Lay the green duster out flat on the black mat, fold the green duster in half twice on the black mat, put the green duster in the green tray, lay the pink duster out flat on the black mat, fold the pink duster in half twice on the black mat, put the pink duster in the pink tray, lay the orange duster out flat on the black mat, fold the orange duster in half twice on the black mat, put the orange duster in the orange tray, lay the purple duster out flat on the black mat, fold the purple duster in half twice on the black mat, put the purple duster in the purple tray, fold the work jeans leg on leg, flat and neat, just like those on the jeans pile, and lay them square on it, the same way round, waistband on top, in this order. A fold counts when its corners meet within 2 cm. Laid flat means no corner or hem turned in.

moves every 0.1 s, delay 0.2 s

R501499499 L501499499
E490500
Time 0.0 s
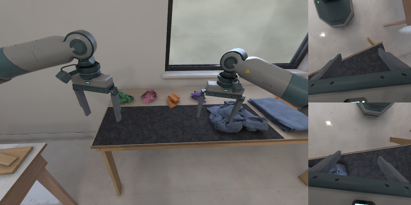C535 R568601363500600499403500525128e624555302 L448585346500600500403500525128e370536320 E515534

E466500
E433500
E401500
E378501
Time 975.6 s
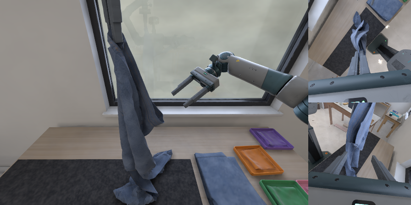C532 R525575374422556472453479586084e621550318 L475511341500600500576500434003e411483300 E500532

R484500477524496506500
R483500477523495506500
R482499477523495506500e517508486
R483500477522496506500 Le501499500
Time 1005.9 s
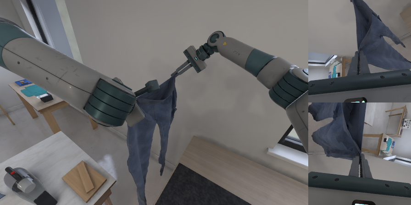C532 R525566425435570528441430540005e600539328 L479566356496552585558571459003e403500311 E500532

R499498497
hold
hold
hold
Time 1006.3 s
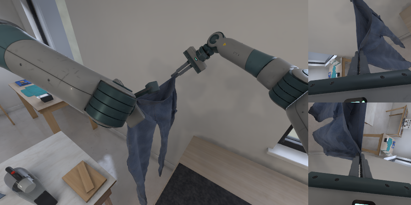C532 R525566425435571528441430540005e600540328 L479567356496552585558571459003e404501312 E500532

hold
E500513
E500537
E500560
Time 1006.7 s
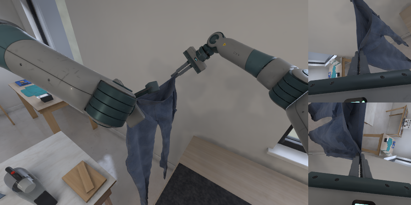C533 R525566425435571528441430540005e600539328 L479566356496552585558571459003e404500312 E500532

E500567
E500551
hold
hold
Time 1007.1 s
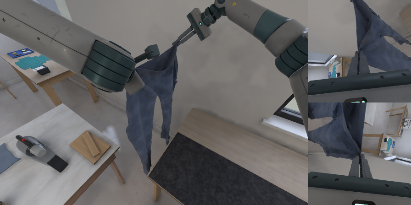C547 R525560427435571528441430540005e600534330 L479561358496552585558571459003e404495314 E500546

hold
hold
hold
hold
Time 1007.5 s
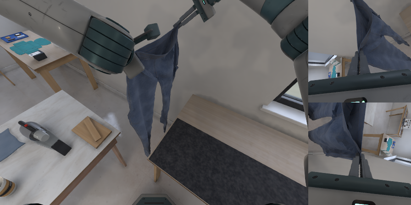C549 R525559428435571528441430540005e600533331 L479560359496552585558571459003e404494315 E500549

hold
hold
hold
hold
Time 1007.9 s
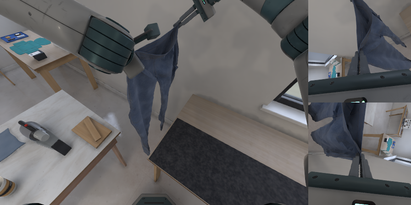C549 R525559428435570528441430540005e600533331 L479560359496552585558571459003e404494314 E500549

hold
hold
hold
hold
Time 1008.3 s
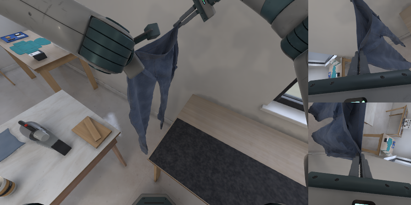C549 R525559428435570528441430540005e600533331 L479560359496552585558571459003e404494315 E500549

hold
hold
hold
hold
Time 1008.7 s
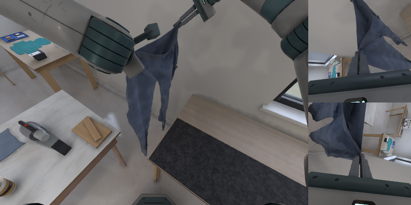C549 R525559428435570528441430540005e600533331 L479560359496552585558571459003e404494315 E500549

hold
hold
hold
hold
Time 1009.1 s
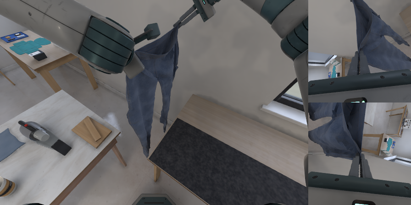C549 R525559428435571528441430540005e600533331 L479560359496552585558571459003e404494315 E500549

hold
hold
hold
hold
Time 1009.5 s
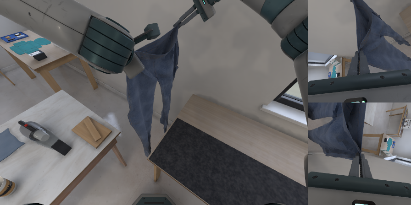C549 R525559428435571528441430540005e600533331 L479560359496552585558571459003e404494315 E500549

hold
hold
hold
hold
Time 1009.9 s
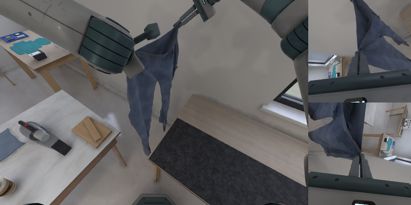C549 R525559428435570528441430540005e600533331 L479560359496552585558571459003e404494315 E500549

hold
R500500498 L499500498
R500503498e495506503 L499504497e502505502
R500509498e495511503 L499509497e502510502
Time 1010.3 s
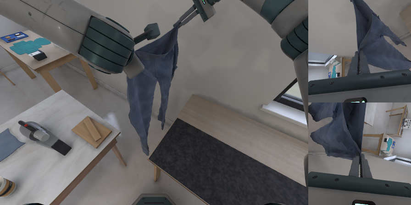C549 R525559428435570528441430540005e600533331 L479560359496552585558571459003e404494315 E500549

R500514498e495517502 L500514498e501516501
R500519498e495522502 L500520498e500523501
R500524497e495527502 L500524498e500528502
R499528497e496530502 L499529498e501531503
